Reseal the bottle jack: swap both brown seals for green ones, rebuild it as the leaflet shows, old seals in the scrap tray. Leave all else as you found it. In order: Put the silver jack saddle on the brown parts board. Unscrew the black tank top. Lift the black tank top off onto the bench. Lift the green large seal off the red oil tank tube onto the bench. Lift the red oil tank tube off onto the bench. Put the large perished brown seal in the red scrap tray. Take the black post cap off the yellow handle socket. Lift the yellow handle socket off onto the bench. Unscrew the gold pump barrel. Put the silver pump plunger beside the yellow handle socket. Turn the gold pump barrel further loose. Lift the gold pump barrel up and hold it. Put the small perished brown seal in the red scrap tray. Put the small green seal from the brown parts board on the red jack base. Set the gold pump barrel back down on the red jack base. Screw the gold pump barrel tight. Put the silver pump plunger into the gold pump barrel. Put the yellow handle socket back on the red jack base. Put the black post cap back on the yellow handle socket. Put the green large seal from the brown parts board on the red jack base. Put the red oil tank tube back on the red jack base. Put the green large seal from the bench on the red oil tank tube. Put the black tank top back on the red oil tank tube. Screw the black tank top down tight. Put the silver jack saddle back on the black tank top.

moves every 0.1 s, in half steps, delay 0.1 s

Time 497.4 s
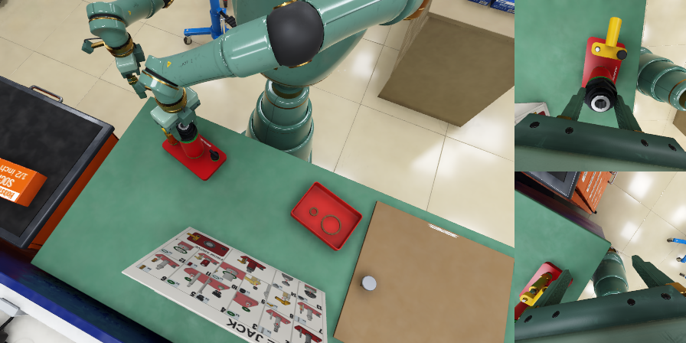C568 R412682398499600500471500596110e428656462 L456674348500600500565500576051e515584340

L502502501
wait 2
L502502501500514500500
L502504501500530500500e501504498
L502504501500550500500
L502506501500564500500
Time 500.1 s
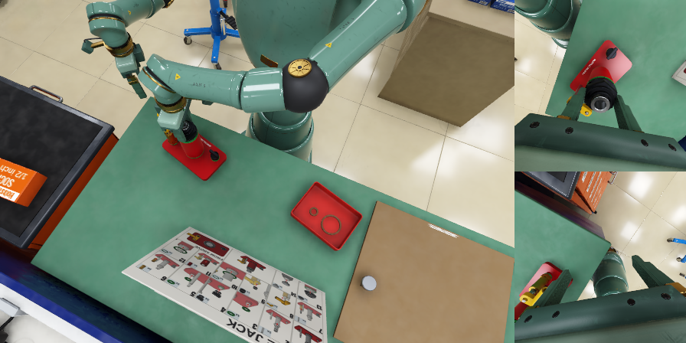C568 R412682398499600500471500596110e428656462 L449675352500600500476500403051e522605332

L504504502498574499500
L504504500498574499500
L504504500498574499500
L504506500498574499500
L504506500498574499500
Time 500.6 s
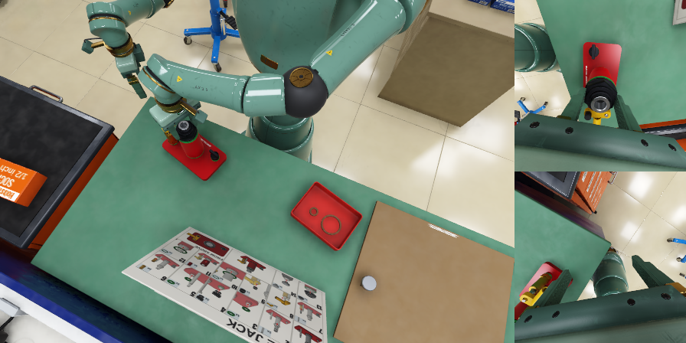C568 R412682398499600500471500596110e428656462 L451675354499600500422500438051e522609332

L503506499498572499500e500510500
L503506499500572500500
L503506499500574500500
L503506499500574500500
L503506499500574500500
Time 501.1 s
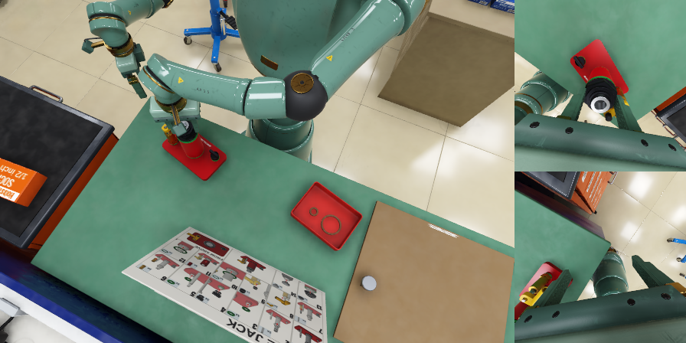C568 R412682398498600500471500596110e427657462 L453675354500600500400500498051e523612332

L501506498500572500500
L501506498500572500500
L500506500500574500500
L500506500500574500500
L500506500500574500500
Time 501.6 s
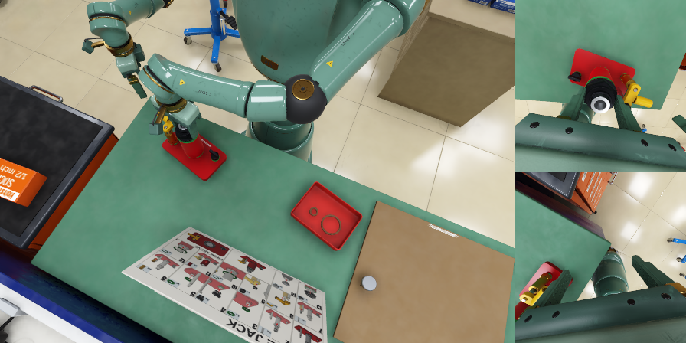C568 R412681398498600500471500596110e427657462 L456675353500600500420500559051e523616333

L500506500500572500500
L500506500500572500500
L500506500500574500500
L498506499500574500500
L497506501500570500500
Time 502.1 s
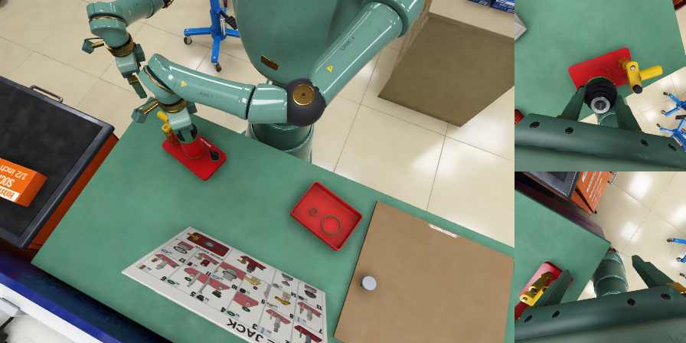C568 R412682398499600500471500596110e427657462 L457675351500600500472500596051e524619333

L497506501500558500500
L499506502500544500500
L499506502500524500500
hold
L499506502500502500500
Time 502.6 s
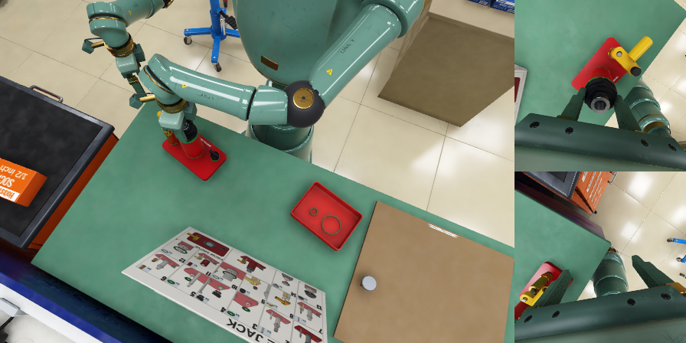C568 R412682398499600500471499596110e427657462 L457675349500600500517500599051e524621334

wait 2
L499504502
L499500502
L499498502
L499494502
L497492501
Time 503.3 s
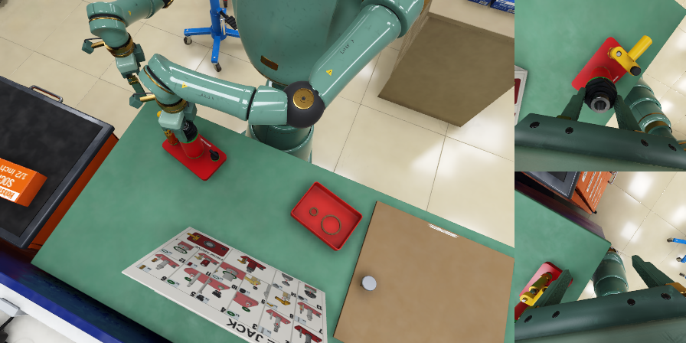C568 R412682398499600500471499596110e427657462 L457675349500600500518500598051e524621334

L497490501
hold
hold
L499496502499500502516
L499500502
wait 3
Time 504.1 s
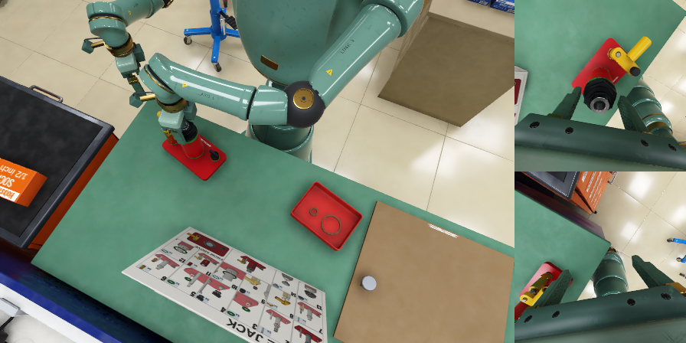C568 R412682398499600500471500596110e427657462 L457675350500600500518500598067e524621334

hold
L501500503500480500500
L501500503500456500500
L500498500500428500500e497480497
L501498498500408500500
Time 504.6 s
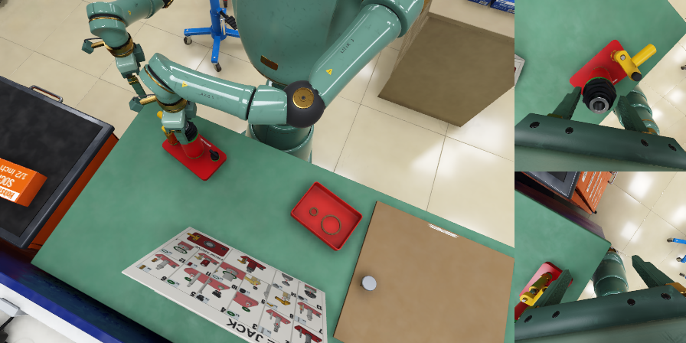C568 R412682398499600500471500596110e427657462 L457675351500600500497500600067e524621334

L501498498500400500500
L502500501502398501500
L502500501500398500500
L502500501500396500500
L501498503500396500500
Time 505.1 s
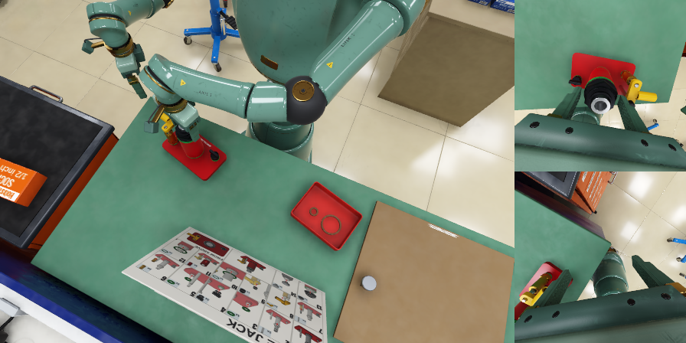C568 R412682398499600500471499596110e428656462 L456675353500600500419500558067e523616332

L502498501500398500500
L500498500500398500500
L500498500500396500500
L502500501500396500500
L500500500500398500500e496474498
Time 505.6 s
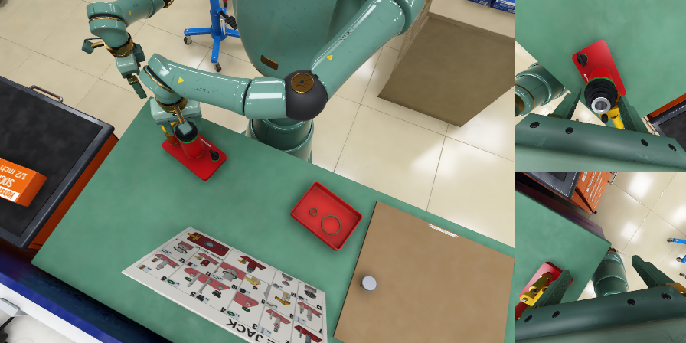C568 R412682398499600500471499596110e428656462 L452675354500600499405499469067e523611332

L500500500500398500500
L500498500500398500500
L502498501502396501500
L502498501502396501500
L502498501500398500500
